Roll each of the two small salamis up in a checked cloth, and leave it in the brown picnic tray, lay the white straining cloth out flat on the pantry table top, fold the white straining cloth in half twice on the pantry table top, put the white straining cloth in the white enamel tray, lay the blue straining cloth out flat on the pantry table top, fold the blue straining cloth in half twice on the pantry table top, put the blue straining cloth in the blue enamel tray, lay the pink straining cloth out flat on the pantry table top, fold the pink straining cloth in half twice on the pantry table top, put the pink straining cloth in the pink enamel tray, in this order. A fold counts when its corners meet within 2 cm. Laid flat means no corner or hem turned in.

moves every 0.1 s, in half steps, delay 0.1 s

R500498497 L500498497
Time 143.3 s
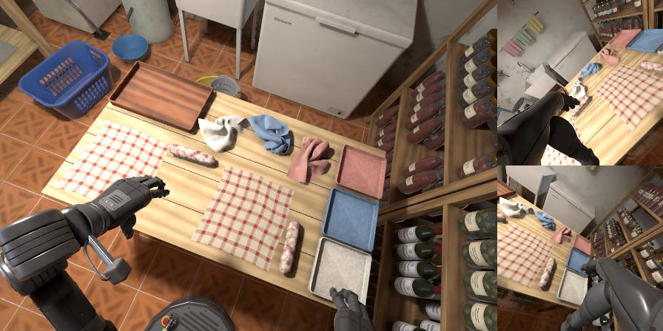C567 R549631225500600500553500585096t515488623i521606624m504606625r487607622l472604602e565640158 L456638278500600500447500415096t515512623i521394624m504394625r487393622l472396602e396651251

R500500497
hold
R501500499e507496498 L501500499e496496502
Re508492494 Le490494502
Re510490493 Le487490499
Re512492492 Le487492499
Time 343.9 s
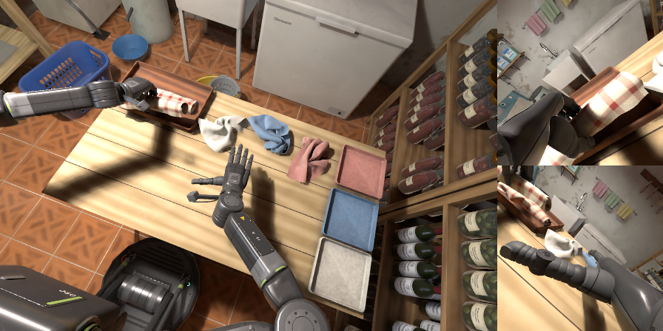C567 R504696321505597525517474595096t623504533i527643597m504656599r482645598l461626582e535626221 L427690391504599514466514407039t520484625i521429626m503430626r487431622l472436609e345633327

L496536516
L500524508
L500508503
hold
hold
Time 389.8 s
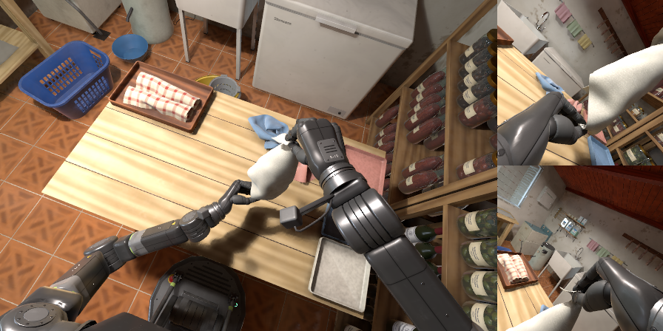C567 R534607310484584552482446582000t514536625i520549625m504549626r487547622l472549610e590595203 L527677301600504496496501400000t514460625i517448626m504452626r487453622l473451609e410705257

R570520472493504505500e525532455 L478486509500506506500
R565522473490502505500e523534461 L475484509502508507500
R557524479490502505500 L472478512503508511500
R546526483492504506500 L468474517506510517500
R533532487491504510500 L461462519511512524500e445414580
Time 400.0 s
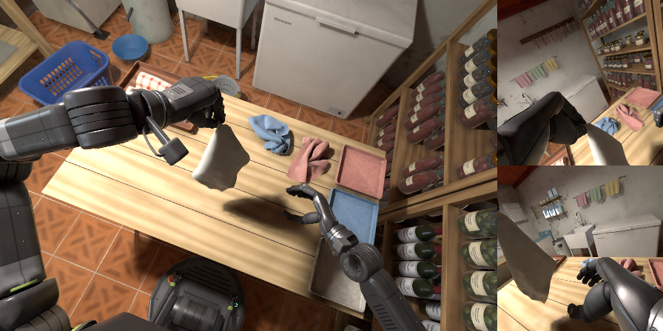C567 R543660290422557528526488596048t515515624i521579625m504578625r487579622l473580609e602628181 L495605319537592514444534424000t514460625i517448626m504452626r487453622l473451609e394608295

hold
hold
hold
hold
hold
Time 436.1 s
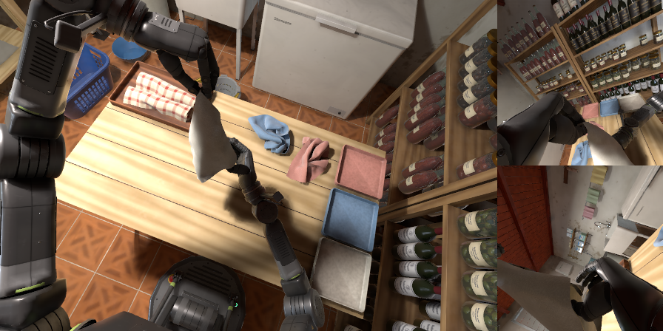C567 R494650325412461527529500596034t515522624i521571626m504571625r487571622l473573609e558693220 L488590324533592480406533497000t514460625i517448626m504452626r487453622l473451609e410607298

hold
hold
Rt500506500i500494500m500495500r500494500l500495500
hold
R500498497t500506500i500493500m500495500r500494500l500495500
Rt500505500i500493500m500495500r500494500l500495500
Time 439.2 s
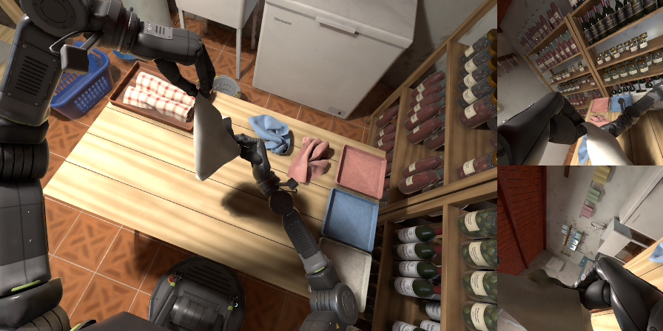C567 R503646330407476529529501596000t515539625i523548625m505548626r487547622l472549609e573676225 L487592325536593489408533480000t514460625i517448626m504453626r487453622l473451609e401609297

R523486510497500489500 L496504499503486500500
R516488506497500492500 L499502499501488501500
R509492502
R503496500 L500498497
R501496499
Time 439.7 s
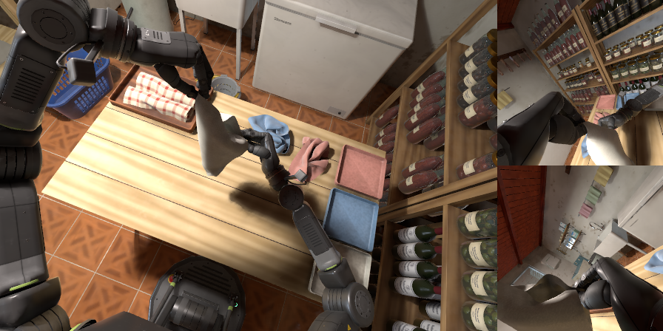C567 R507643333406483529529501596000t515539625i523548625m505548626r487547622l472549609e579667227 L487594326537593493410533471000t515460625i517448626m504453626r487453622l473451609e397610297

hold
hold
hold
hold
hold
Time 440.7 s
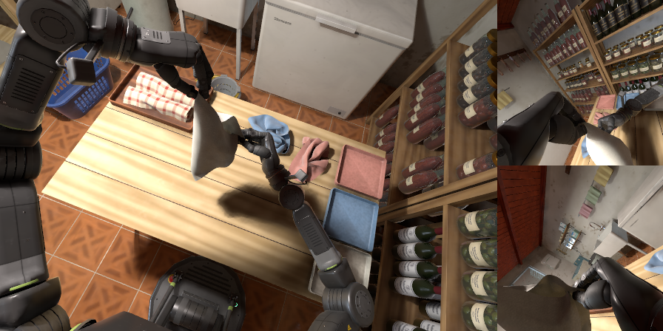C567 R507643333406483529529500596000t515539625i523548625m505548626r487547622l472549609e579667227 L487594326537593493410533471000t515460625i517448626m504453626r487453622l473451609e397610297

hold
hold
hold
hold
hold
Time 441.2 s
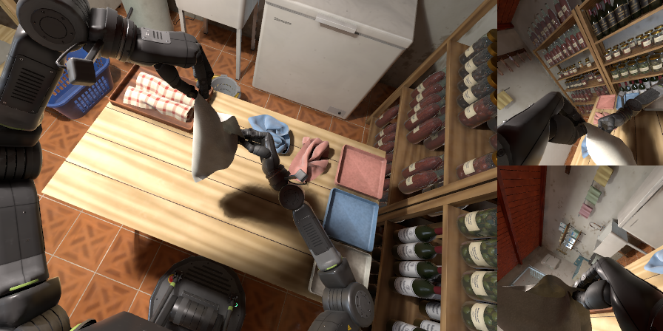C567 R507643333406483529529500596000t515539625i523548625m505548626r487547622l472549609e579667227 L487594326537593493410533471000t515460625i517448626m504453626r487453622l473451609e397610297

hold
hold
hold
hold
hold
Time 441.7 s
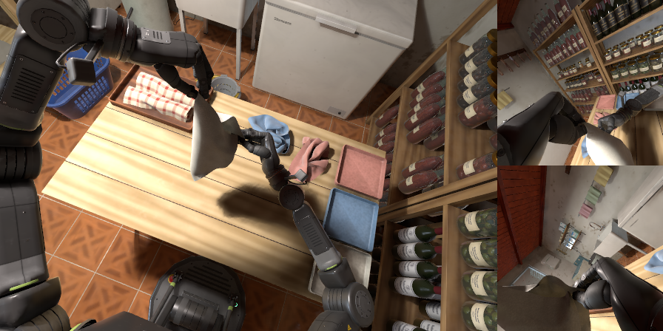C567 R507643333406483529529500596000t515539625i523548625m505548626r487547622l472549609e579667227 L487594326537593493410533471000t515460625i517448626m504453626r487453622l473451609e397610297

hold
hold
hold
R507494495498500493500 L499502499500496500500
R515492492497500486500 L499508501501490501500
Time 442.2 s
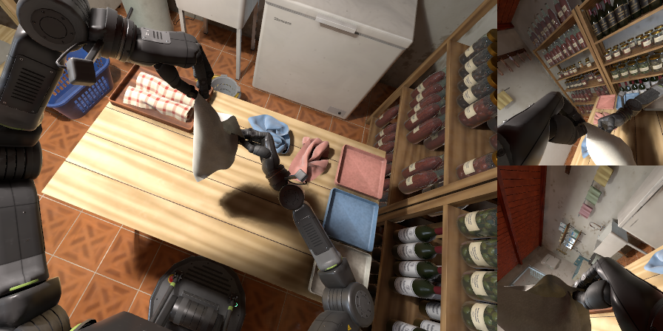C567 R507643333406483529529501596000t515539625i523548625m505548626r487547622l472549609e579667227 L487594326537593493410533471000t515460625i517448626m504453626r487453622l473451609e397610297

R525486491496502480500 L497512503503488500500
R528486488495502476500 L497512503503486500500
R532484486495502473500 L496514504503484500500
R533484487495502470500 L497516506501484501500
R532486489493502472500 L497516506500484500500
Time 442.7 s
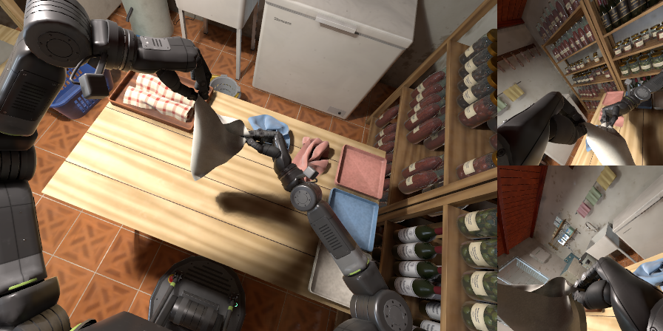C567 R514641331405503531531499595000t515539625i523548625m505548626r487547622l472549609e588648224 L486597328537593499414534461000t515460625i517448626m504453626r487453622l473451609e394611296

R532484489493502472500 L496516507500484500500
R531486487493502472500e511408483 L496516507503484500500
R531484487495502470500 L497516506503484500500
R529484489495502473500 L496516504501484501500
R529484489495502473500 L496516504501484501500
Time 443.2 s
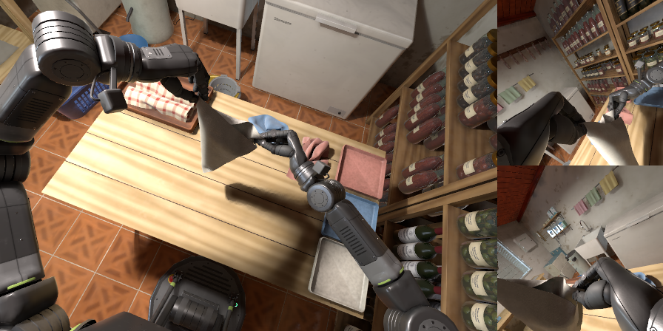C567 R522639328409527532532496595000t515539625i523548625m505548626r487547622l472549609e592625220 L485602330537593505421534450000t515460625i517448626m504453626r487453622l473451609e390612295

R526482489495502473500 L499516504501486501500
R522482488496502472500 L500518506501486501500
R517482488497502470500 L500520506501486501500
R514480488499504472500 L502520504501486501500
R512478487500504473500 L502520504503488500500
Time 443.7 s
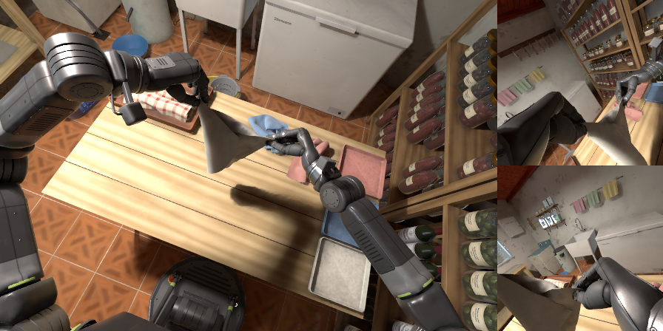C567 R529636326419549533533491594000t515539625i523548625m505548626r487547622l472549609e590608216 L485607333534593511427534440000t515460625i517448626m504453626r487453622l473451609e388613295

R511478485502502472500 L503522503503488500500
R512478487502502472500 L502522504501488501500e494500497
R511480488502502472500e467436486 L504522504501488501500
R511480488500504473500e467440486 L504522504501488501500
R509478487500504473500e473452486 L503522503501488501500
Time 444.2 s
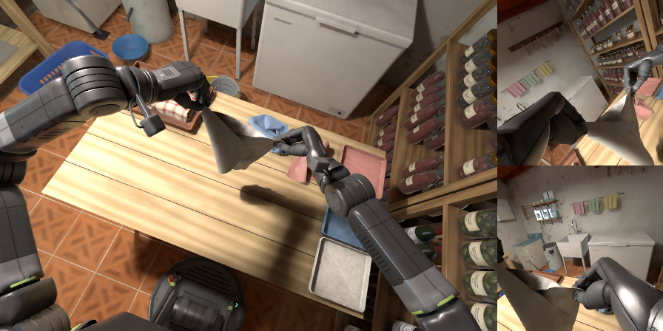C567 R533632323434567535532482593000t515539625i523548625m505548626r487547622l472549609e584591212 L486613335532593516434534433000t515460625i517448626m504453626r487453622l473451609e387614294

R511478488500502473500e478462485 L502522504501486501500
R512480487500502470500e481468488 L504522504501486501500
R512480487500502470500e485476486 L504522504501488501500
R509480487502504472500e490482488 L504524504503488503500
R511480488500504473500e494488489 L504524504503488503500
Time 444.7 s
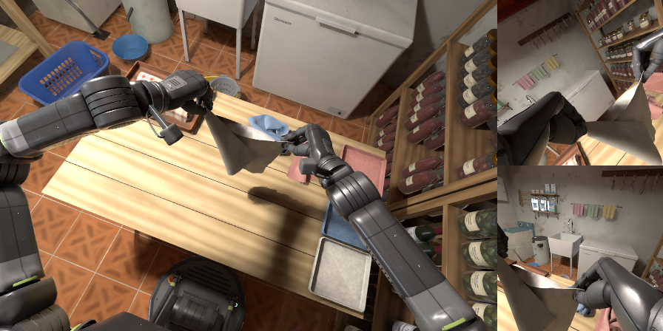C567 R537628321454581537529474592000t515539625i523548625m505548626r487547622l472549609e578581208 L487620336529594520442534426000t515460625i517448626m504453625r487453622l473451609e387615295

R511480488502502474500e498492490 L504520504501488501500
R509486490501502479500e501498493 L503518503500490500500
R504490493501502484500e503502497 L503510500500492500500
R501494496e501502499 L500504497
L499500499
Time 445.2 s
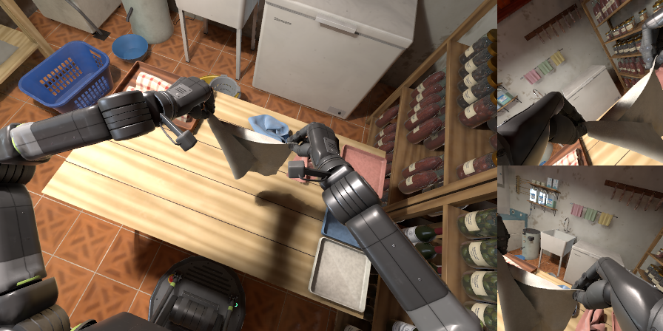C567 R539625319470587539526468591000t515539625i523548625m505548626r487547622l472549609e578579206 L488625338526594523448534422000t515460625i517448626m504453625r487453622l473451609e389616296

hold
hold
hold
hold
hold
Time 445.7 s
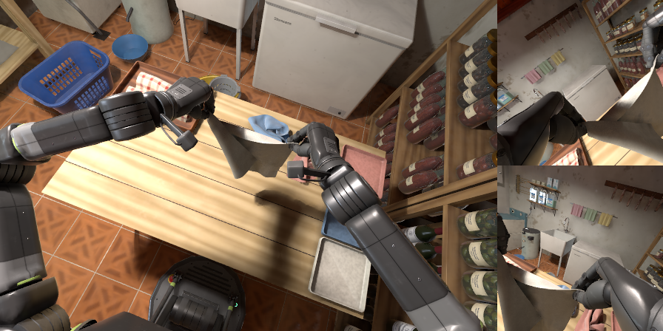C567 R539625319470587538526469591000t515539625i523548625m505548626r487547622l472549609e578580205 L488625338526594523448534422000t515460625i517448626m504453625r487453622l473451609e389616296

hold
L498498496507500498500
R498498496499498499500e509510502 L497500494514498494500
R498498493e513516504 L494500492519496491500
R498498493496498499500e514516502 L494500489521494489500
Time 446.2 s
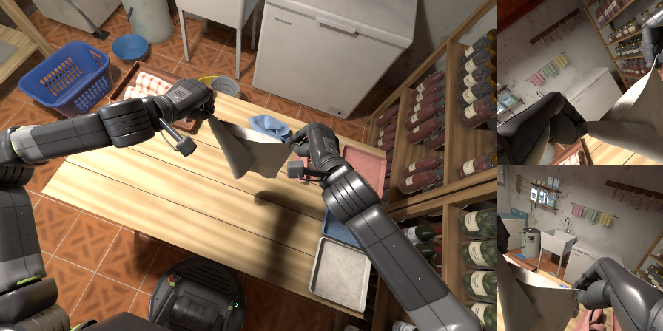C567 R539625319470588538525469592000t515539625i523548625m505548626r487547622l472549609e578580206 L488625338528591529450540424000t515460625i517448626m504453625r487453622l473451609e388617295

R498498493e510514504 L495500490524494489500
R500498494496498499500e510512504 L495502490525496488500
R500500494e510514504 L495502490525496488500
R500498494496500499500e509512502 L495502490525496488500
R498500493496500499500 L495504490524496489500
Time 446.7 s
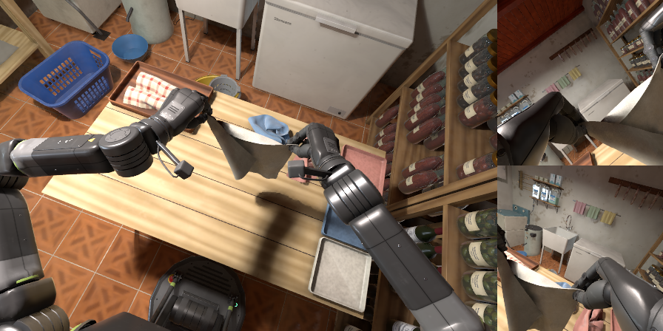C567 R539625318471589535524472593000t515539625i523548625m505548626r487547622l472549609e581584206 L487625336535580549458560432000t515460625i517448626m504453625r487453622l473451609e383622294

R498496493 L497502492522494488500
R498496493497498497500 L497500492524494486500
R498498493 L497502492525494488500
R497498494496498499500 L494504492525496488500
R500500494 L497504492524496489500
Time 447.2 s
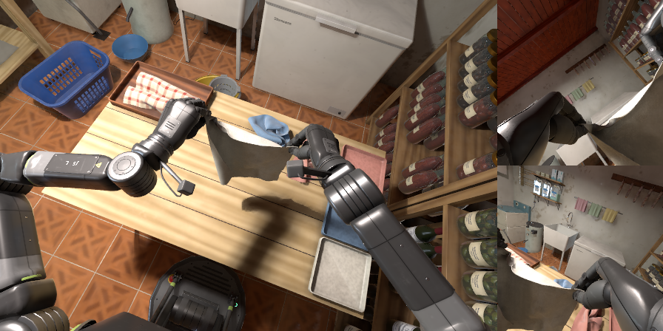C567 R539625316472591532523474594000t515539625i523548625m505548626r487547622l472549609e582585206 L486626335540564566468577445000t516460625i517448626m504453625r487453622l473451609e381629294

R500498494496498499500 L497504492524496489500
R498500493 L497504492525494488500e500526500
R498498493496498499500 L497504492525494488500
R498500493 L497502492525494488500
R498498493496500499500 L497504492524496489500
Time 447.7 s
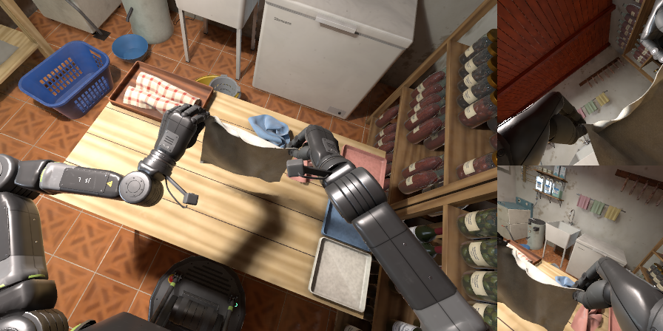C567 R539625315472592528521478595000t515539625i523548625m505548626r487547622l472549609e582585207 L485626334543543579479590462000t516460625i517448626m504453625r487453622l473451609e381636294

R498498493497500497500 L497502492525496488500
R497498494497498497500 L497502492525494488500
R498498493 L497504494524494489500
R500498494497500500500 L497502494519496491500
R500498494497500500500 L497502494514498494500
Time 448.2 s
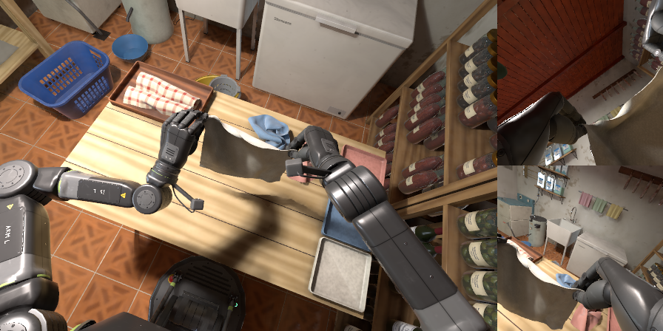C567 R539626314473593525520480596000t515539625i523548625m505548626r487547622l472549609e581584207 L485627333542522588490598481000t516461625i517448626m504454625r487453622l473451609e382645294

hold
hold
hold
hold
hold
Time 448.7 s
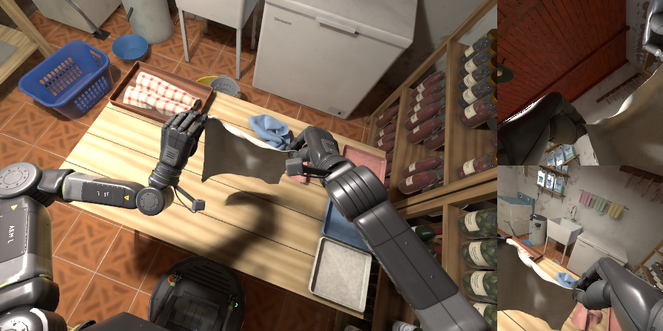C567 R539626314473593524520481596000t515539625i523548625m505548626r487547622l472549609e581584207 L484627333542517589492598485000t516461625i517448626m504454625r487453622l473451609e383647293

hold
hold
hold
hold
hold
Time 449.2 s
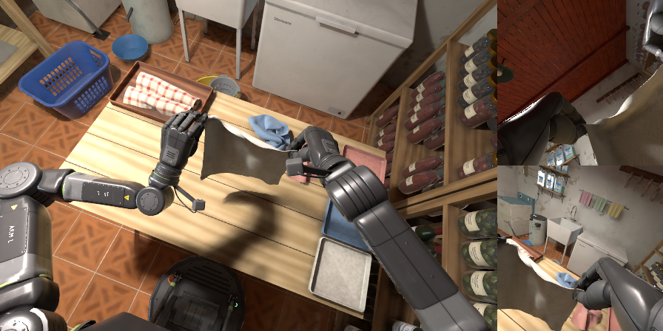C567 R539626314473593524520481596000t515539625i523548625m505548626r487547622l472549609e582585207 L485627333542517589492598485000t516461625i517448626m504454625r487453622l473451609e383647293

hold
hold
hold
hold
hold
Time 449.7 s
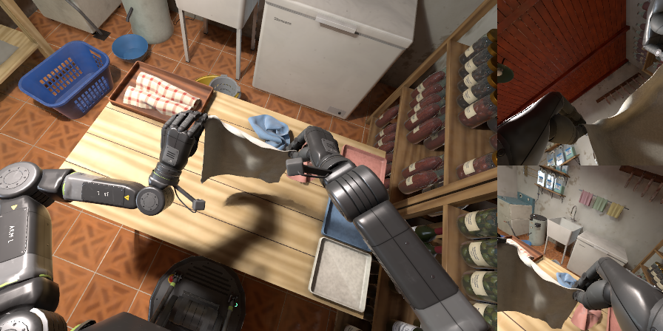C567 R539626314473593524520481596000t515539625i523548625m505548626r487547622l472549609e582585207 L485627333542517589492598485000t516461625i517448626m504454625r487453622l473451609e383647293

hold
hold
hold
hold
hold
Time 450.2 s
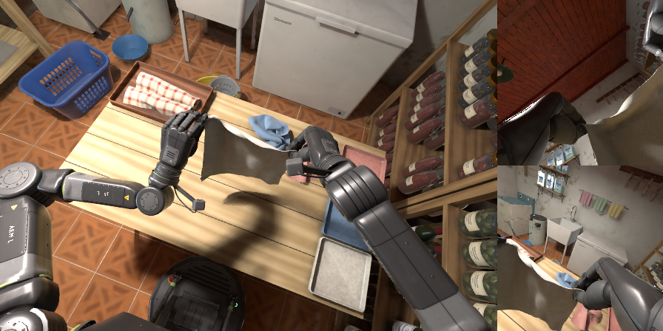C567 R539626314473593524520481596000t515539625i523548625m505548626r487547622l472549609e582585207 L484627333542517589492598485000t516461625i517448626m504454625r487453622l473451609e383647293

hold
hold
hold
hold
hold
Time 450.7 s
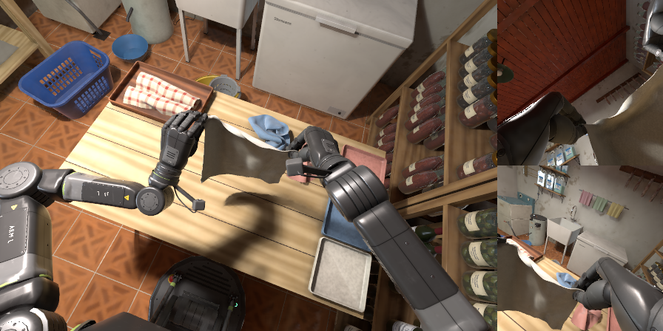C567 R539626314473593524520481596000t515539625i523548625m505548626r487547622l472549609e582585207 L484627333542517589492598485000t516461625i517448626m504454625r487453622l473451609e383647293

hold
hold
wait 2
Le504514498
Le504542493
L500498497e507562487
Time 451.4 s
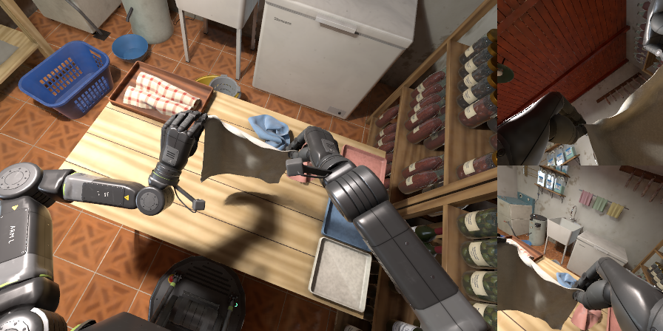C567 R539626314473593524520481596000t515539625i523548625m505548626r487547622l472549609e582585207 L484627333542517589492599485000t516461625i517448626m504454625r487453622l473451609e383648293

Le511566483
Le513568480
L500498497501500499500e518568478
Le522570476
Le524570474
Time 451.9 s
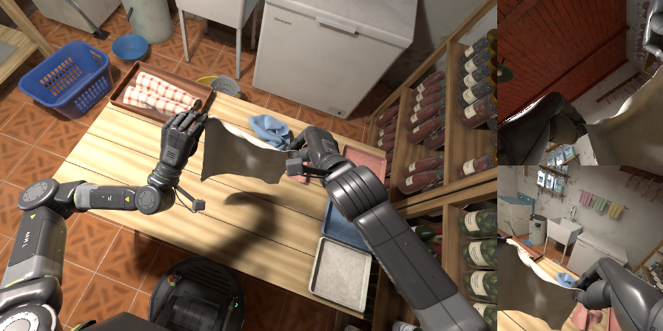C567 R539626314473593524520481596000t515539625i523548625m505548626r487547622l472549609e581585207 L485627333543517589492598485000t516461625i517448626m504454625r487453622l473451609e385665289

Le528568469
Le533568468
Le538566465
R497500494 L496500496e533558465
R491502483501498499500 L490500488500506500500e502534472
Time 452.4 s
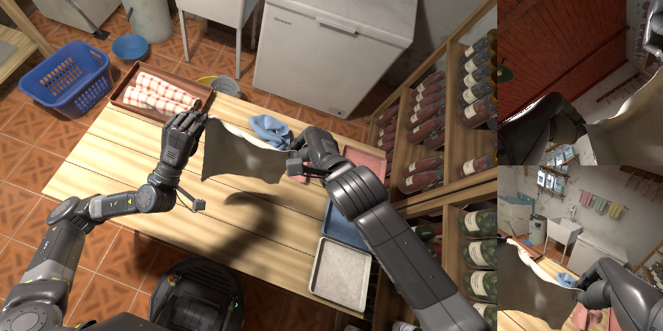C567 R539626314473593524520481596000t515539625i523548625m505548626r487547622l472549609e581585207 L485627333543517589492598485000t516461625i517448626m504454625r487453622l473451609e393682282

R482508470501494499500 L481506480499514501500
R473510456501492499500 L472510471499520501500
R467512448499492499500 L466514466499524501500
R465514443499492499500e509498470 L466514463499526501500
R467516442499490499500e514508473 L467514462497526503500
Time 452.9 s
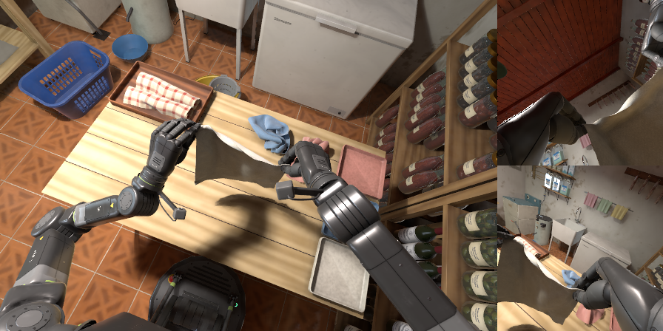C567 R533629305473593523515480597000t515539625i523548625m505548626r487547622l472549609e583585202 L479630327555519581488598485000t516461625i517448626m504454625r487453622l473451609e384685275

R468516443500490497500e520518475 L469514463497528503500
R469516445499490499500e519518477 L469514463497528503500
R469514445500490500500e512510475 L469516466497526503500
R468514446500490500500 L469514466497526503500
R468514446499490499500 L469514466497526503500
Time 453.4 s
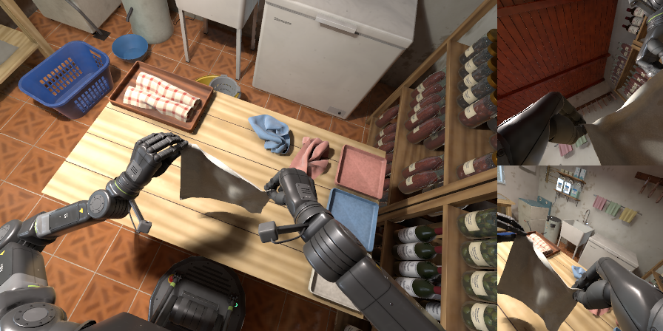C567 R525633290472594521506480598000t515539625i523548625m505548626r487547622l472549609e587588195 L472634317572522566482597486000t516460625i517448626m504454625r487453622l473451609e364678265

R470516447499490499500 L470516464497526503500
R473518450499490499500 L473518467497526503500
R476522456499492499500 L475522471497526503500
R483532468499494499500e503502494 L482532481497520503500
R489542485497496500500e503504506 L490544491496512504500
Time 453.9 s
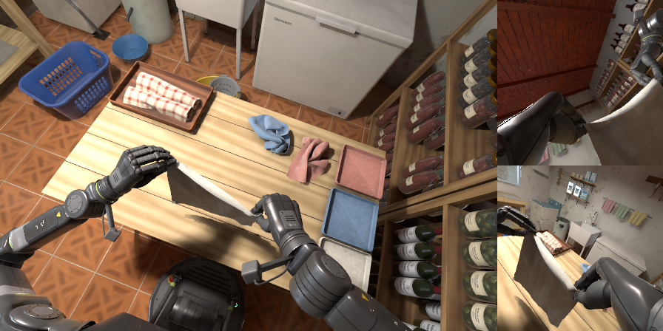C567 R518638278472594518498481598000t515539625i523548625m505548626r487547622l472549609e589590191 L465639308584526547477597489000t516460625i517448626m504453625r487453622l473451609e355677251

R499554501494496500500e504510520 L499554501496508504500
R505560515e504518531 L505558510496506507500
R511560526494500500500e501516537 L508558518496502507500
R513556533493500499500e499514540 L508554524496500510500
R514552538493502499500e500520544 L510550528496500510500
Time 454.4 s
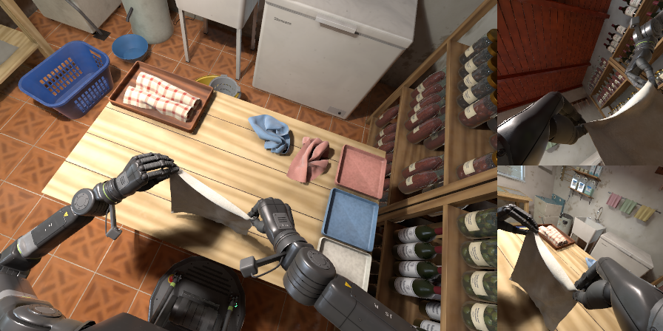C567 R518652280471595514496485599000t515539625i523548625m505548626r487547622l472549609e590592196 L465653309585531542471595487000t516460625i517448626m504453625r487453622l473451609e356683245

R514548540492502500500e505532545 L511546532495498512500
R516546542492502500500e502530545 L514546535493498510500
R516548542492502500500 L514546535493498510500
R516548542493502499500 L513544533496498510500
R516548542491502498500 L513544533496498510500
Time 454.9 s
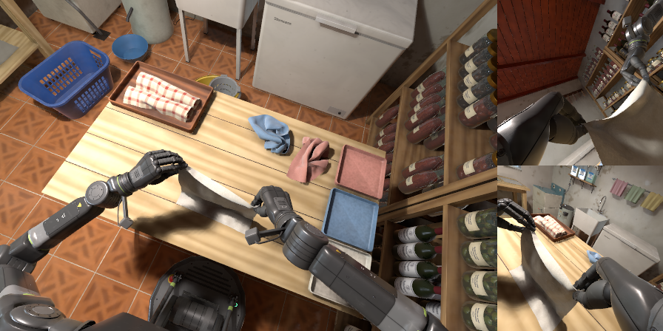C567 R521665290472596507498492600000t515539625i523548625m505548626r487547622l472549609e590598207 L468666317582541541463591482000t516460625i517448626m504453625r487453622l473451609e358683249

R516548542490502499500 L513546533496498510500
R516548542492502500500e493530540 L513546533496498510500
R516546542492504500500e497542538 L513544533495498512500
R516544542492504500500e492534539 L514544535493498510500
R517542543492504500500 L513540536495496509500
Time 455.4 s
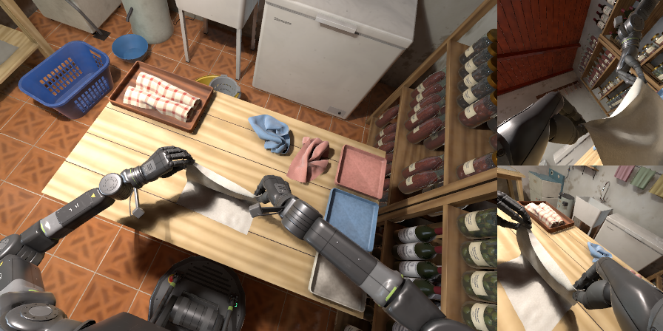C567 R525678301472596499500501600000t515539625i523548625m505548626r487547622l472549609e588605218 L471678326577550540455587478000t516460625i517448626m504453625r487453622l473451609e362683255

R517544543490504499500 L516540536495498509500
R516542545489506500500 L516538539496498510500
R517540546489506500500 L516538539496498510500
R517542546489506500500 L516540539495496509500
R517542543489504500500 L514540538495496509500
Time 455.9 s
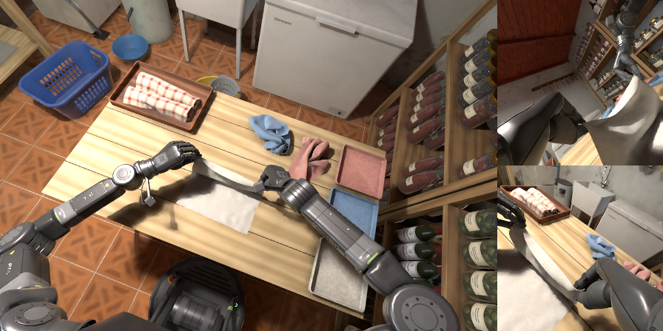C567 R529688311472596491503510599000t515539625i523548625m505548626r487547622l472549609e583612229 L474689336573557539450582474000t516460625i517448626m504453625r487453622l473451609e367682263

R517540543490504502500 L516540536496498510500
R519540545490506502500 L517538538496498510500
R517540546489504500500e465540544 L519538539496498510500
R518538549489504500500 L517536540495498512500
R519534550489502500500 L516532542493500510500e537492534
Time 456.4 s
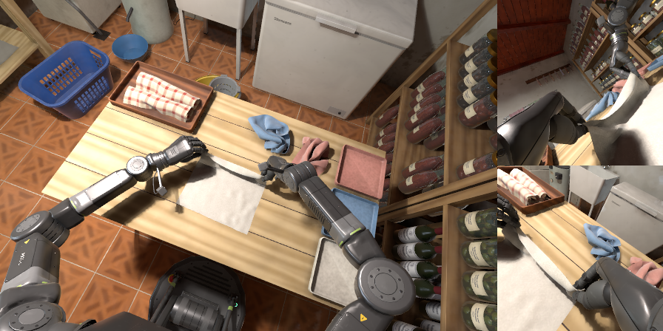C567 R534701324470594481507522597000t515539625i523548625m505548626r487547622l472549609e576623239 L479701347566565538443576469000t516460625i517448626m504453625r487453622l473451609e375682271

R520534549489502500500 L516528542493500510500e538492532
R516526536492500500500 L514522532495500509500
R509514522494500500500 L509512522
R506504508 L505504507500498503500
hold
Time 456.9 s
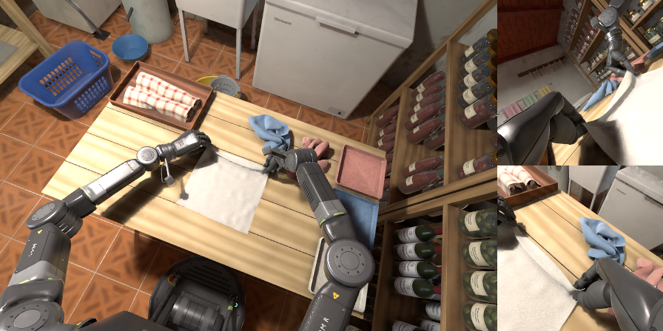C567 R537708334469591473507530595000t515539625i523548625m505548626r487547622l472549609e566634249 L482708356562570535438571466000t516459625i517447626m504453625r487453622l473451609e383680278

L500496497
hold
hold
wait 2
L503496497
hold
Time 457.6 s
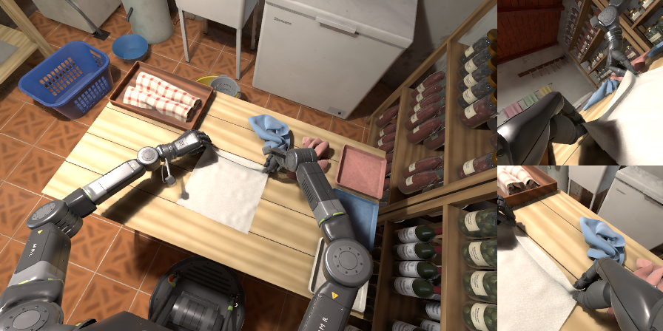C567 R538708334469591474507530595000t515539625i523548625m505548626r487547622l472549609e565634249 L482708356561571536438571465000t516459625i517447626m504453625r487453622l473451609e383680278

hold
hold
R500500500500502497500t502520492i497490496 L500500500497500503500t502478491r500499500
R500504500498502493500t502511496i498498499m499501499r500506500l499505501 L500502500497500506500t501487495i503509497m500499499r500494500l499495501
R500504500498500490500t501496499i499510501m499512500r500513500l499513501 L500502503497500506500t500503499i504496500m499487501r499487500l498487501
R500504500498498490500t500486499i499514500m499519499r500516500l500518500 L500502503497500506500t499513500i502487500m500485501r500486500l499480501
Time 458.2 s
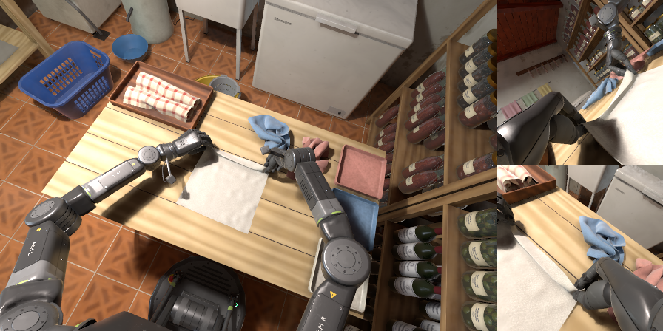C567 R538708334472592473509531595000t514540625i522549625m504549626r487550622l471552609e564634250 L482708356560573535437569465000t517459624i519447626m504452625r487450622l472448610e383678279

R501502499500500494500t501484499i499519499m500519500r500517500 L499500501t498515500i502485500m500486500r500485500l500486499
Rt500487500i499515499m500511500r500510500 Li501488499m500490499l501493499
Rt500495500i499507500r500506500l501505500 Lt499505500i501496499l501498499
Rt500500501 Li500501499m500497500
Rm500499500
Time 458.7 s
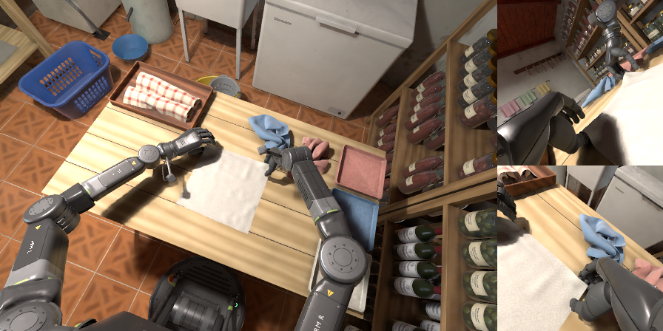C567 R538709335475593473510530595030t515524624i521569625m504569625r487568622l472569609e563634250 L482709357558574534435567464023t515472624i521433625m504434625r487433622l472432609e383676281

Rt500501500 L501498499
hold
Lt500503501e499484510
hold
Le498476514
hold
